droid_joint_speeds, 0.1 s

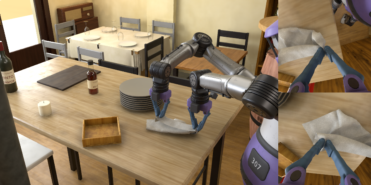R joints -46 128 53 104 114 -83 1, 463 -308 73, 0 0 -100, -66 75 0, 2. L joints 130 -18 -107 78 -45 74 -56, 344 -167 80, 0 0 -100, -66 75 0, 2. Torso joints 282. Camera 738 739 711, -16 -88 -44, -98 19 -3

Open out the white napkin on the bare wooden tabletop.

[0.00, 0.00, 0.00, 0.00, 0.00, 0.00, 0.00, 0.98, 0.00, 0.00, 0.00, 0.00, 0.00, 0.00, 0.00, 0.99, 0.000]
